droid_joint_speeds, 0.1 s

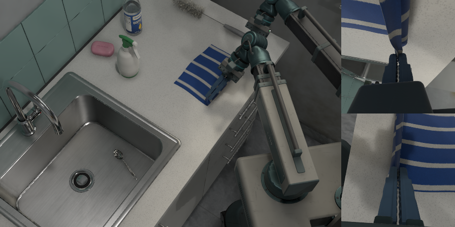R joints -20 119 136 42 -105 73, 559 173 965, -46 52 -72, 74 67 1, 2. L joints 0 13 24 -41 -107 -48, 417 321 964, -30 62 -72, -71 -65 -27, 2. Torso joints 647. Camera -434 613 2436, 48 -9 -87, -17 -99 1

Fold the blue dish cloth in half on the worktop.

[-0.08, 0.081, 0.081, 0.01, 0.06, 0.06, 0.94, 0.25, 0.057, 0.056, -0.02, 0.25, -0.43, 1.00, -0.014]
